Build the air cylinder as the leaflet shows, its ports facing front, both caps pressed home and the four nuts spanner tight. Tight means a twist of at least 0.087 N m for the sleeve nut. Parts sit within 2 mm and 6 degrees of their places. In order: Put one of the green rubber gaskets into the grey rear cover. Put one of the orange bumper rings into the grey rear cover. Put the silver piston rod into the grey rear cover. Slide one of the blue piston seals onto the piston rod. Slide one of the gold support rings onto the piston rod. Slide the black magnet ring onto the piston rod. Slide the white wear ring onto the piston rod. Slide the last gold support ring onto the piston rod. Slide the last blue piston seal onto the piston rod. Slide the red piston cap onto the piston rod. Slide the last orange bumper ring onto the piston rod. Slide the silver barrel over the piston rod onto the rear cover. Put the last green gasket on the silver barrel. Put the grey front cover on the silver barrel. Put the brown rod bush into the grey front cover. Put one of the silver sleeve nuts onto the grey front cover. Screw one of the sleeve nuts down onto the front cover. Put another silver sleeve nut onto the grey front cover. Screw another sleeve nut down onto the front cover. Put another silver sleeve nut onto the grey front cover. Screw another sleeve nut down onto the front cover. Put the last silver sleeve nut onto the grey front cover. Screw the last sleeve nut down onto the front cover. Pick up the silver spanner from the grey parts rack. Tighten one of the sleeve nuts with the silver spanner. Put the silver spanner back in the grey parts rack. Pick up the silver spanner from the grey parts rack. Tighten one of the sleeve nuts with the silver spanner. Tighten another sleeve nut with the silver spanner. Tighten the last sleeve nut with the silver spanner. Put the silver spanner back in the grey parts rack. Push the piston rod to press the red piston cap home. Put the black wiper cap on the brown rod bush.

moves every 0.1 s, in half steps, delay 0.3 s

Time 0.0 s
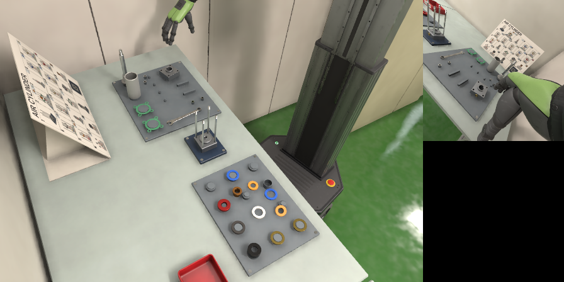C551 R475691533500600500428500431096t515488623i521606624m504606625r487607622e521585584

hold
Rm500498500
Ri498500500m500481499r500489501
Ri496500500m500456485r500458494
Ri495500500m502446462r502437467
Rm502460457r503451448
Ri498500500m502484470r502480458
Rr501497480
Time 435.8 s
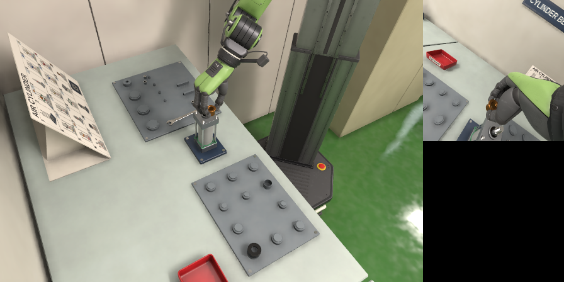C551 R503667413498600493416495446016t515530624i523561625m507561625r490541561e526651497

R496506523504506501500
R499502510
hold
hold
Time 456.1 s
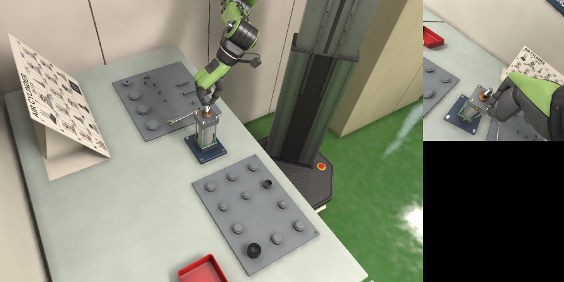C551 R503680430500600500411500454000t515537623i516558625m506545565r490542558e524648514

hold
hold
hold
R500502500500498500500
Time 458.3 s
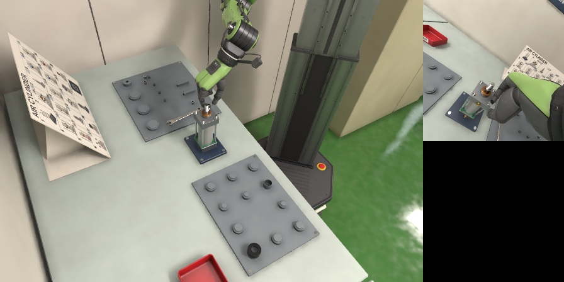C551 R503682432500600500413500451007t515532624i515565625m506545565r490543557e524648518

R504498504i501496499
R504500504
R504500504i501496499
R506500503i500495499
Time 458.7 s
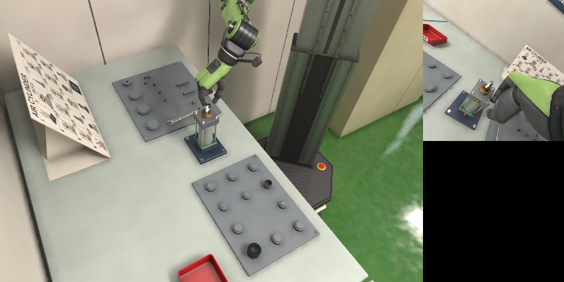C551 R504682433500600500413500451007t515532624i516564625m506545565r490543557e524647519

R506500503
R507500504
R506500503500500500500
R504500501
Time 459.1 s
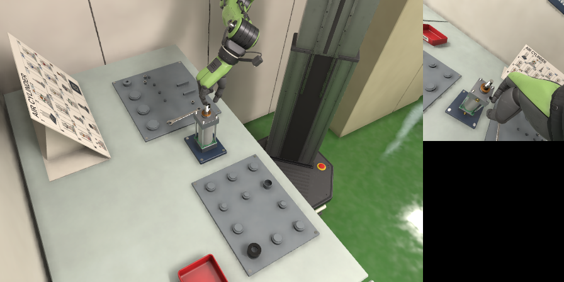C551 R504682434500600500413500451007t515532624i516563625m506545565r490543557e524647520

hold
hold
Ri500498500
Rt500495500i500503500m500500502r500499501
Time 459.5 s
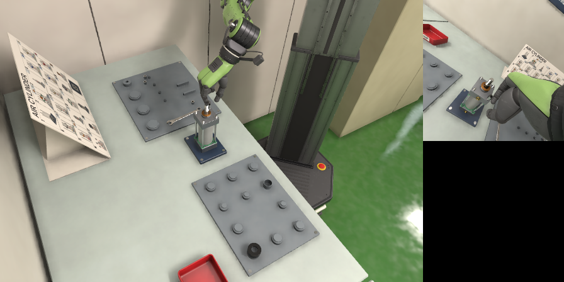C551 R505682435500600500413500451006t515532624i516561624m506544565r490543557e524647520

R504500501499502499500t500494500i500505500r500498505
R507498504i500506501m500500502r500498506
R507498507497504497500t500492500i500513501m500498505r500499506
R509496508494506497500t500495501i500510501
R510496509494508497500t500488501i500516500m500500506r500500503
R513496512496508496500t500496500i499503500
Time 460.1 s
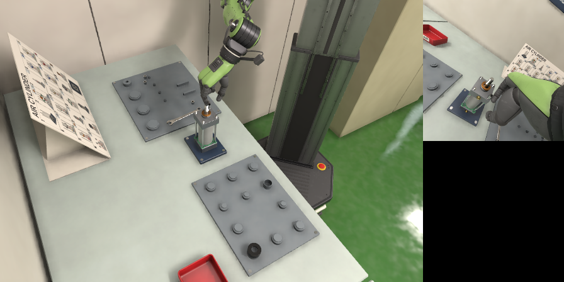C551 R506682435501600499412501452014t515526624i515567625m506544567r490541562e525647521

R518498510494508495500t500490500i499507500
R519498509493508493500t500496500i500501500
R519500506493508493500t500488500i500509500
R517498505493508493500t500496500i500502500
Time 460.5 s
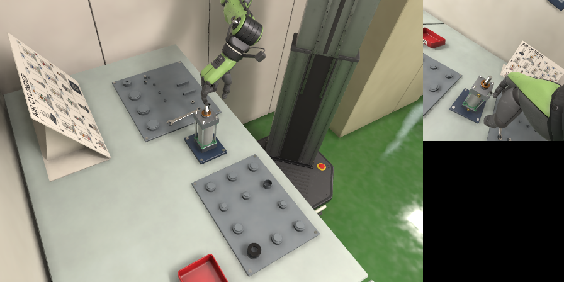C551 R508681437504600495410501457030t515517625i515580626m507544574r490541566e525646524

R517500505495508493500t500490500i500509500
R516500503497506495500t500495500i500505500
R513498504496504496500t500488500i500512500
R509498502497504497500t501484498i501515498
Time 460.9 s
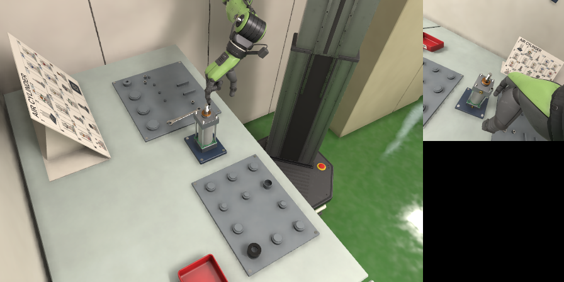C551 R512681438508599489407503462042t515508625i515586626m506544574r490541566e527646527

R504500501499502499500i501511498
hold
hold
hold
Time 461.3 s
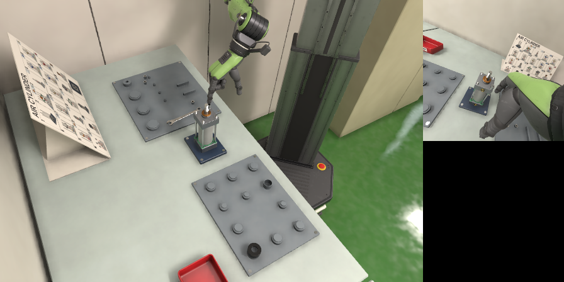C551 R515681439511598486406505465067t515492624i515603625m506544574r490541566e528646527

R503496500
R504492498
R505492497
R505494494
R505496494499500499500
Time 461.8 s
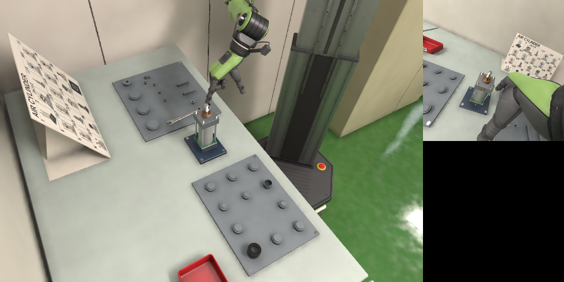C551 R515680439511598486406505465072t516488623i515605624m506544574r490541566e528646527

R505498494
R507500495501500499500
R508500497
R508500497
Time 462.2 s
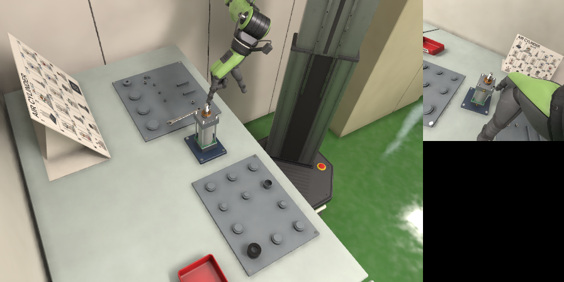C551 R516679438511598486406506465072t516488623i515605624m506544574r490541566e529647526

R507500495499498499500
R507500493
R507500493
R507500490
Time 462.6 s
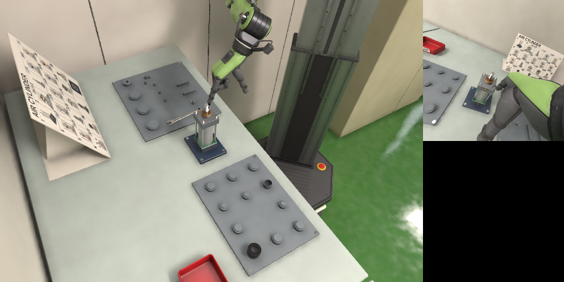C551 R517679437512598487407507465073t516488623i514607623m506544574r490541566e530648525

R508500488500498500500i504497502
R506500487i506497502
R506500487i507496502
R505500486i508496503
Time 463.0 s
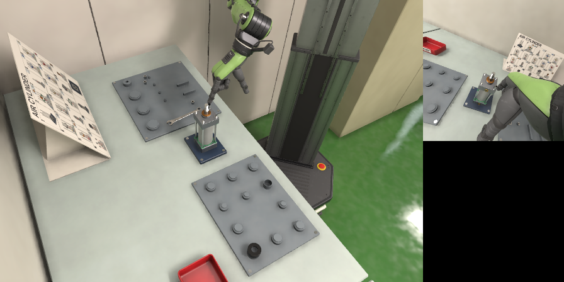C551 R517679437513598486407508465073t516488623i511607622m506544574r490541566e531649524

R505502483i509496503
R503502481i510496503
R503502481i511496503
R503502481
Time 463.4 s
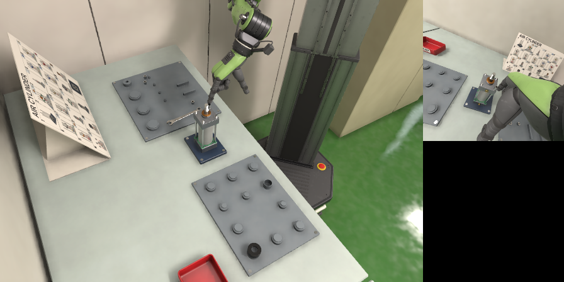C551 R517679436513598487406508466073t515487623i511606623m506544574r490541566e531650522

R501504490i505498501
R497502497i497503499
R496500502499500501500i494504498
R494500500
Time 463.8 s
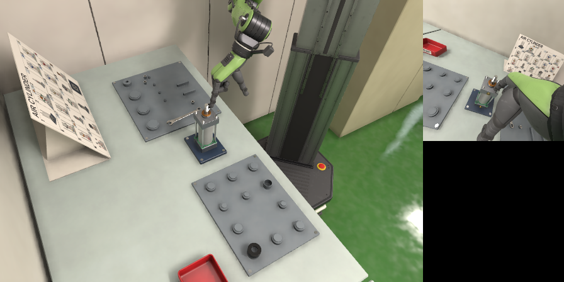C551 R517679433513598487407507465070t515487623i521601626m506544574r490541566e531650521

R494500500i497502499
R494502500i497504498
R493502505501502501500i497505498
R493500507i497504498
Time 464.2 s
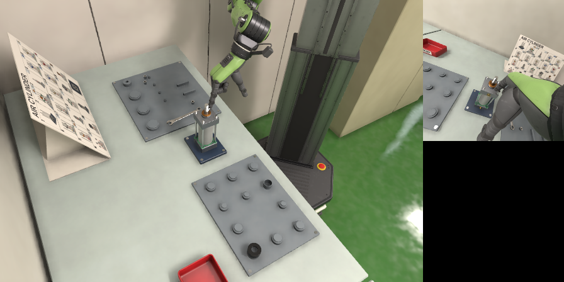C551 R516679433512598486407507464070t516488623i517602625m506544574r490541566e530650521

R495502509i498504498
R496502507i498502499
R499502507500500500500
R500500506
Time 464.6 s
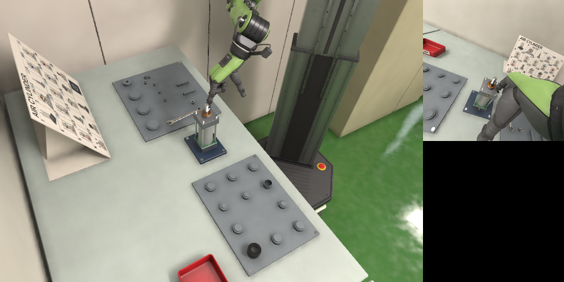C551 R514679434511598486406506465072t516488623i515606623m506544574r490541566e529649522

R500500506500500500500
R502500507i501499501
R503500505i501498501
R503498505i501498501
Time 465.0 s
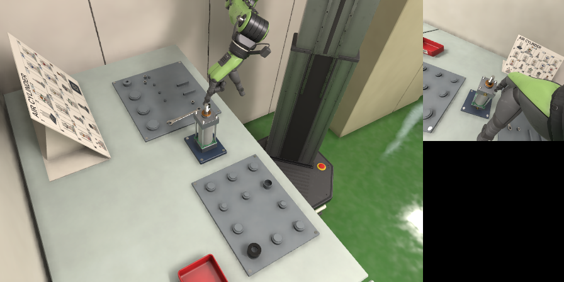C551 R514680435511598486406505465073t515487623i514608623m506544574r490541566e528648523

R506500505i501498501
R506500505i501498501
R507500504i501498501
hold
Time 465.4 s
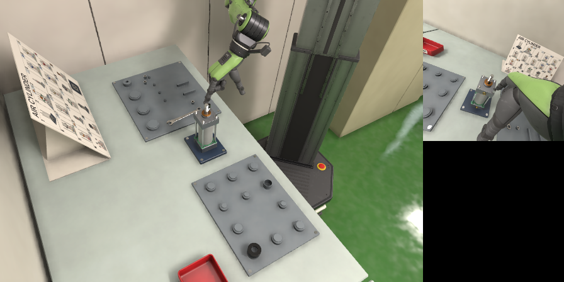C551 R514679436511598486406505465073t515487623i515607623m506544574r490541566e528648524

Ri501497501
R501500499500500500500
hold
hold
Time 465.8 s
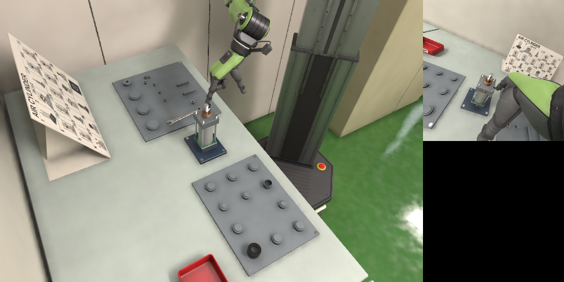C551 R515679437511598486406506465073t516487623i515606623m506544574r490541566e528647525

R504504498
R504506498
R504508498
R504508498i501499500
R504508498501500499500
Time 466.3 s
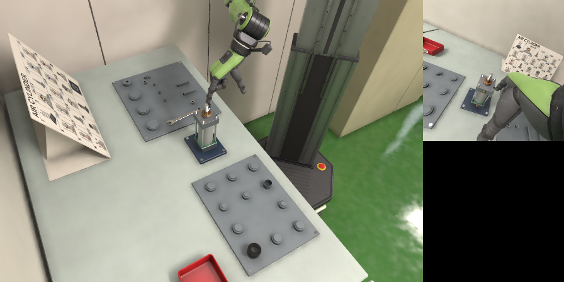C551 R515679437511598486406506465072t516487623i515605624m506544574r490541566e529647525

hold
R504502498500498500500
hold
Ri502499501
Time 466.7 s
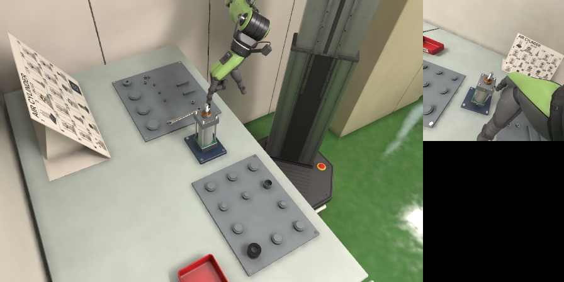C551 R515680438512598486406506465071t515487623i515604624m506544574r490541566e529648526

Ri502497501
Ri502496501
R503500497i502496501
Ri502497501
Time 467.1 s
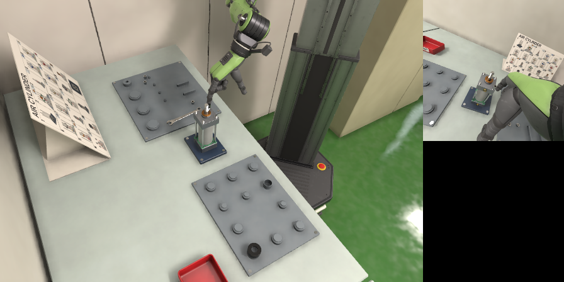C551 R516681438512598486407506465071t516487623i515604624m506544574r490541566e529648526

Ri502497501
Ri501497501
Ri501497501
Ri501497501
